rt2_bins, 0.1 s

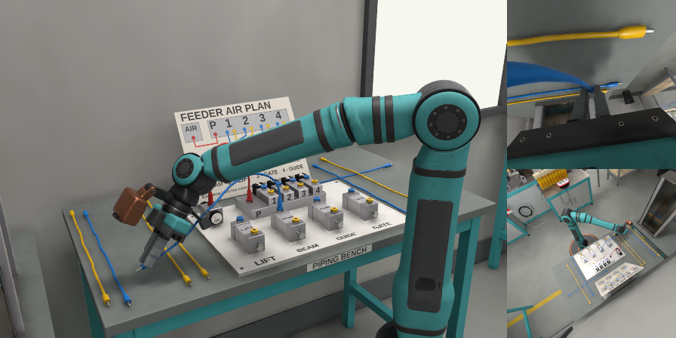R 273 559 50, -22 59 -78, -94 -34 0, 12. Camera -724 596 623, 90 -27 -35, -29 -96 -3

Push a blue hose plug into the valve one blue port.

0 128 129 132 128 128 128 255
